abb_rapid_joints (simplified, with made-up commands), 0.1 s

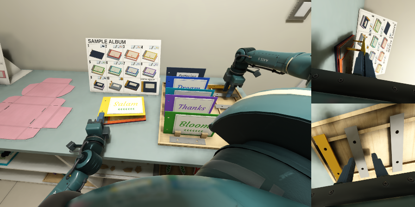R joints 56 93 -74 68 -82 75 -75, 304 -686 48, 0 0 -100, -76 65 0, 41. L joints 29 16 -65 98 -41 -38 -22, 525 -67 64, 88 -47 -9, 3 -13 99, 1. Torso joints 354. Base. Head -36 44. Camera 96 -48 486, 58 -42 -69, -59 -81 0
T_ROB_R: MoveAbsJ [56.2,93.4,-73.8,68.0,-81.6,74.7,-75.4], v10, fine, tool0;
T_ROB_R: g_MoveTo 41.0;
T_ROB_L: MoveAbsJ [28.8,15.9,-64.7,97.9,-40.9,-38.4,-22.3], v10, fine, tool0;
T_ROB_L: g_MoveTo 1.1;
Set_torso [354.4];
Set_base [0.0,0.0,0.0];
Set_head [-35.9,44.0];

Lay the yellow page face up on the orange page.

T_ROB_R: MoveAbsJ [57.0,90.8,-72.5,63.7,-82.7,76.6,-77.1], v200, fine, tool0;
T_ROB_L: MoveAbsJ [28.7,15.6,-64.7,97.3,-41.1,-38.1,-22.0], v30, fine, tool0;
T_ROB_L: g_MoveTo 0.0;
Set_base [-0.3,-0.1,0.0];
